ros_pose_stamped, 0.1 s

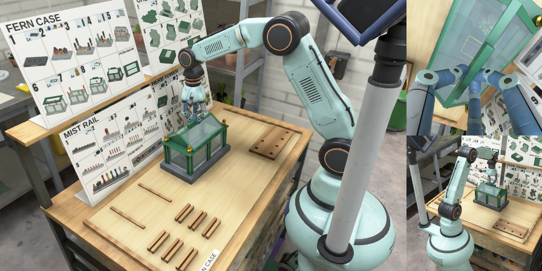R 536 -16 205, -4 2 -100, 100 -5 -4, 5, tips 0 -18 146, 4 5 146, -6 5 144. Base. Camera -25 793 810, 44 -69 -57, -84 -54 0
pose: {position: {x: 0.5356, y: -0.0159, z: 0.2046}, orientation: {x: -0.726, y: -0.687, z: 0.006, w: 0.022}}
gripper: {position: 0.0052}
thumb: {thumb_x: 0.0000, thumb_y: -0.0176, thumb_z: 0.1463}
index: {index_x: 0.0042, index_y: 0.0047, index_z: 0.1456}
middle: {middle_x: -0.0063, middle_y: 0.0047, middle_z: 0.1443}
base: {forward: 0.0000, left: 0.0000, turn_left: 0.000}

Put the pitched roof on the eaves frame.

pose: {position: {x: 0.5356, y: -0.0158, z: 0.2053}, orientation: {x: -0.726, y: -0.687, z: 0.006, w: 0.022}}
gripper: {position: 0.0028}
thumb: {thumb_x: 0.0000, thumb_y: -0.0031, thumb_z: 0.1393}
index: {index_x: -0.0116, index_y: -0.0065, index_z: 0.1337}
middle: {middle_x: 0.0078, middle_y: -0.0039, middle_z: 0.1344}
